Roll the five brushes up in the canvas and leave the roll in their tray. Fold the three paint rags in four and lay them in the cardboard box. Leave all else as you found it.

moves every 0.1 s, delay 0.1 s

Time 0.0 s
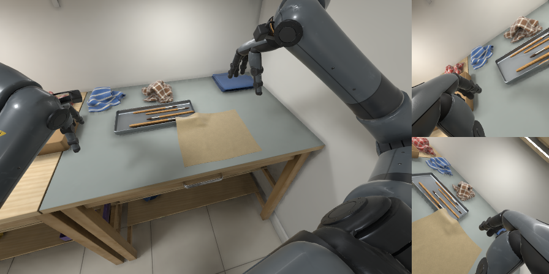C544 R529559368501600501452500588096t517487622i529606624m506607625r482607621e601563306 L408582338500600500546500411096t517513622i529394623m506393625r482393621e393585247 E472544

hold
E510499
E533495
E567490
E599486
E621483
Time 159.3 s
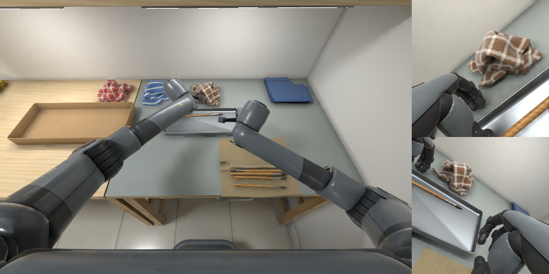C554 R535640360501600500516500599009t517529607i526564609m506544575r487540567e594601272 L476651401500600500499500400043t517483623i526423624m506423625r487460567e435592298 E500554

L508501496m500498500e500499500
L508501496t501505500i500498500m500498500e500499500
L508501497e501501500
L509501497t501504500i500498500m500498500
L509501497t501502500
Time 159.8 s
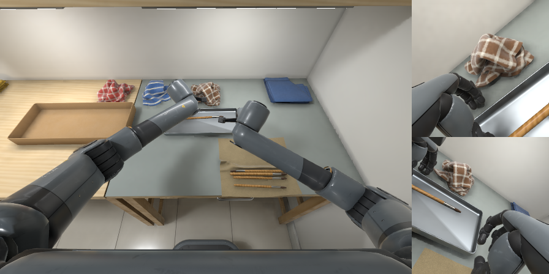C554 R535640360501600500516500599009t517529607i526564609m506544575r487540567e594601272 L479651399500600500499500400053t516489624i527420625m506420625r487460567e436592298 E500554

L508501497t501502500i500498500m500497500
L508501496m500498500
L508501497t501502500i500498500m500498500
L508501497i500498500
L508501497i500498500m500498500
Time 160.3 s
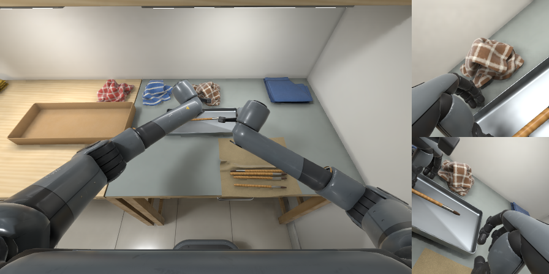C554 R535640360501600500516500599009t517529607i526564609m506544575r487540567e594601272 L484651398500600500499500400058t516492624i527418625m506417625r487460567e437593297 E500554

L507501497
L506501498i500499500
L506501499i500499500m500499500
L505501499i500499500m500499500
L505500499t502500500i500499500
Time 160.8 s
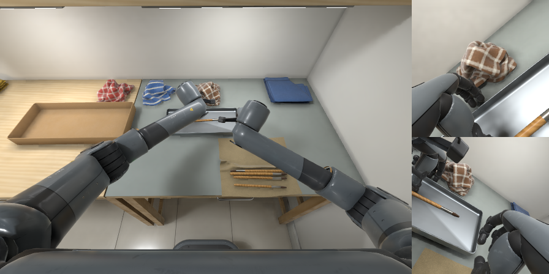C554 R535640360501600500516500599009t517529607i526564609m506544575r487540567e594601272 L488651396500600500499500400062t517493624i527415625m506415624r487460567e439593297 E500554

L506500498t502501500i500499500m500499500
L506500498i500499500m500499500
L506500498i500498500m500498500
L506501498t500501500i500499500m500499500
L506501498
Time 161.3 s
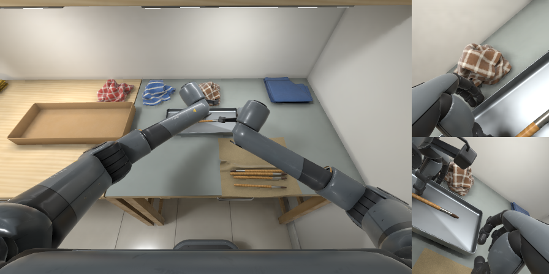C554 R535640360501600500516500599009t517529607i526564609m506544575r487540567e594601272 L490651395500600500499500400064t518494624i527414625m506414624r487460567e441593297 E500554

Lt499500500
L501501500
hold
hold
Lt500499500
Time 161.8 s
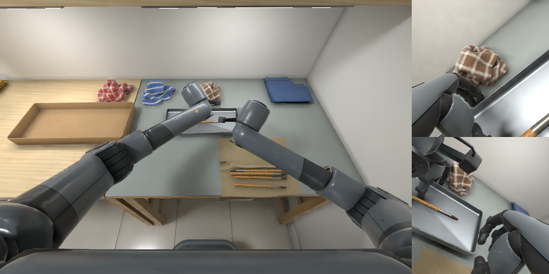C554 R535640360501600500516500599009t517529607i526564609m506544575r487540567e594601272 L492651395500600500499500400065t517494624i527413625m506413624r487460567e441593297 E500554

L500496501
L499487502
L499479503
L499477503
R496500502 L490480496t500499500
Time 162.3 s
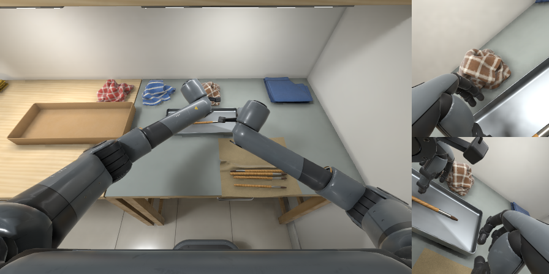C554 R535640360501600500516500599009t517529607i526564609m506544575r487540567e594601272 L492646395500600500499500400064t517494624i527413625m506413624r487460567e440592298 E500554

R489501508 L471487485t500490500i500504500m500505500r500500499
R483502512 L456492477t500497500i500502500m500502500r500501500e452510481
R480502512 L450493474t500495500i500505500m500505500r500501500
R482502512 L450493474t500496500i499509500m500505500r500500501
R484501512 L451493474i500505500
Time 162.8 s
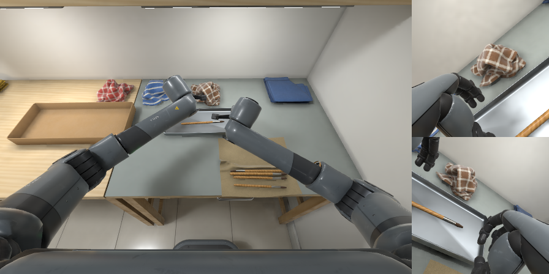C554 R529641364501600500516500599009t517529607i526564609m506544575r487540567e588602276 L476639387500600501499501400056t517489624i527416625m506416624r487460567e423595291 E500554

R484501511 L451492475t500492500i499507500m500508500
R482501511 L450492476t500491500i500505500m500505500
R479503512 L456493473t500497500i499506500m500505500e463493470
R474505514 L468495466t500497500i500504500m500505500
R470506516500501500500 L477496462t500496499i500503499m500503499r500500499
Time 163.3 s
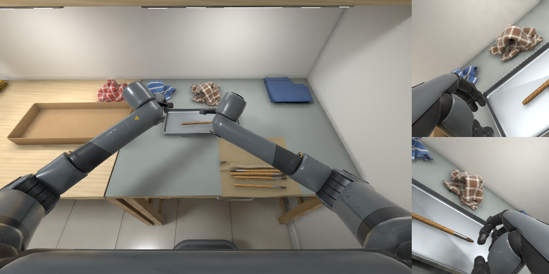C554 R520642371501600500516500599009t517529607i526564609m506544575r487540567e579602283 L451635374500600501499501400036t517479624i526427625m506426625r487460567e401595275 E500554

R469506517e470493518 L480497461t501484497i499508498m500507498r500500497
R468506517e470491517 L479497461t500501500i500501500m500500501r500500499
R468507517 L479496461t500493499i500504500m500504500r500500499
R475506512501501501500 L484496470t499506501i500497501m500499501r500500501
R489502505 L493498485m500499500r500500501
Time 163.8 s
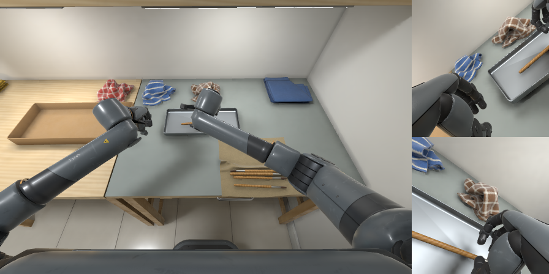C554 R503646380501600499517501599009t517529607i526564609m506544575r487540567e562598292 L439632353500600501499501400024t517472623i525433624m506431624r487460566e387592255 E500554

hold
R502500501500500500500
Li500499500
hold
hold
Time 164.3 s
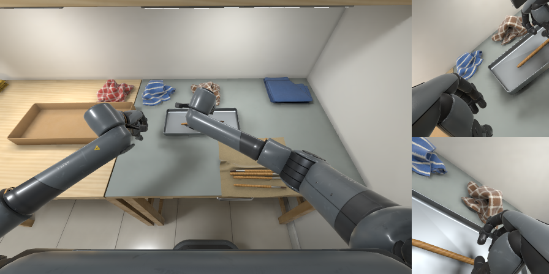C554 R500646381501600500517500598009t517529607i526564609m506544575r487540567e559597293 L437632349500600500499500400029t517476623i526430625m506430624r487460566e385590252 E500554

hold
R500500499
hold
R499500500
hold
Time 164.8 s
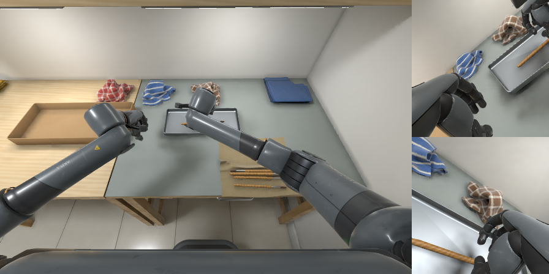C554 R500646381501600500517500598009t517529607i526564609m506544575r487540567e559597293 L437632349500600500499500400030t517476623i526430625m506430624r487460566e385590252 E500554

hold
R500505499 L500500500
R499510499
R499513499
R498512500
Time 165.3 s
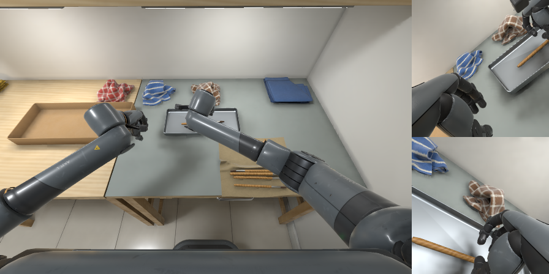C554 R499649381501600500518500598009t517529607i526564609m506544575r487540567e558598293 L437632350500600500499500400030t517476623i526430625m506430624r487460566e385590252 E500554

R499514500
R499515500
R500512499
R500506499
R500504500
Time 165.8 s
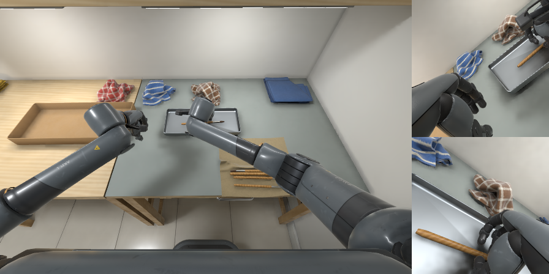C554 R499656381501600500517500598009t517529607i526564609m506544575r487540567e556599292 L437632350500600500499500400030t517476623i526430625m506430624r487460566e385590252 E500554

R500504500
hold
hold
Rt500502500i500497500
Rt500505500i500495500
hold
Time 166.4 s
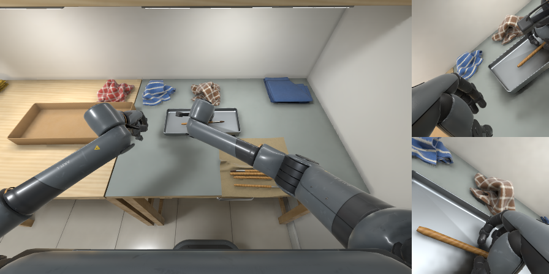C554 R499657381501600500517500598008t518529607i525564609m506544575r487540567e556599292 L437632350500600500499500400030t517476623i526430625m506430624r487460566e385590252 E500554

Ri500495500
Ri500495500
Rt500502500i500495500
R500501500t500503500i500495500
Rt500500499i500499499m500500499
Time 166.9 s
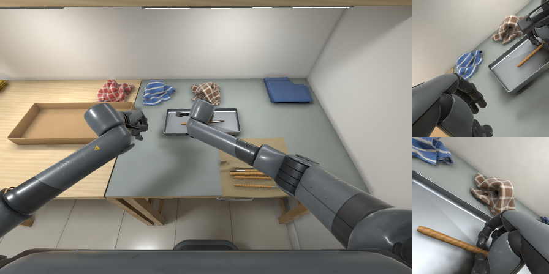C554 R499657381501600500517500598000t518534608i525556609m506544575r487540567e556599292 L437632350500600500499500400030t517476623i526430625m506430624r487460566e385590252 E500554

Rt500502498i500498498m500500497r500500498
Rr500500497
Rt501504499i500496499m500500497
Rm500500497r500500497
Rm500500497r500500497
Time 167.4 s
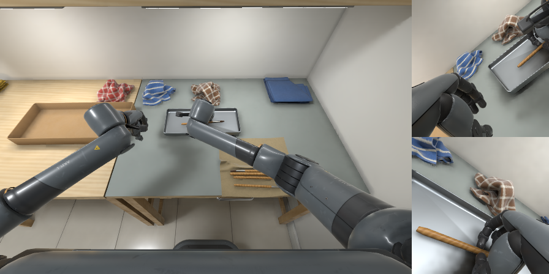C554 R499657381501600500517500598000t517534607i525555608m506544572r487540564e556599292 L437632350500600500499500400030t517476623i526430625m506430624r487460566e385590252 E500554

Rm500500497r500500497
hold
R500500500m500500497r500501498
R500497500
R500493500
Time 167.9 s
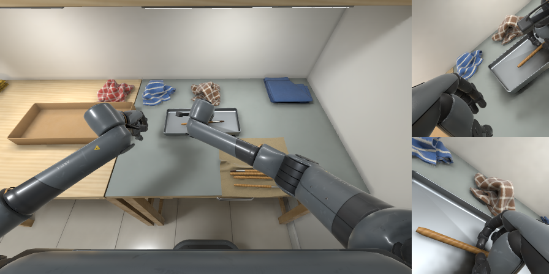C554 R499657381501600500517500598000t517534607i525554609m506544567r487541560e556599292 L437632350500600500499500400030t517476623i526430625m506430624r487460566e385590252 E500554

R500491500t501504499i500496498m500501498r500501498
R501490500
R501490501
R501490501
R500491500
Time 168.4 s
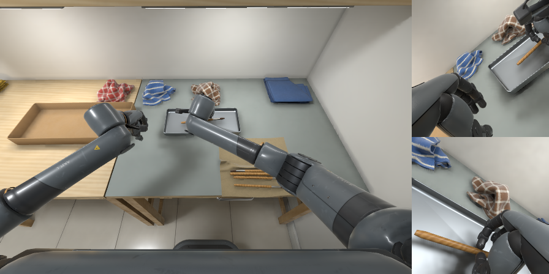C554 R499652381501600500517500598000t518535607i525554609m506545565r487542558e557599292 L437632350500600500499500400030t517476623i526430625m506430624r487460566e385590252 E500554

R499492500e504496503
R499494500
hold
hold
R510491488500501500500
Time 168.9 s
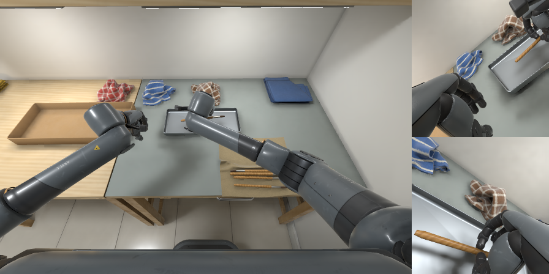C554 R499649381501600500517500598000t518535607i525554609m506545565r487542558e558598293 L437632350500600500499500400030t517476623i526430625m506430624r487460566e385590252 E500554

R519484476500502500500
R525487471500502500500
R526495470500502500500
R525500471499502500500
R524501472499502500500
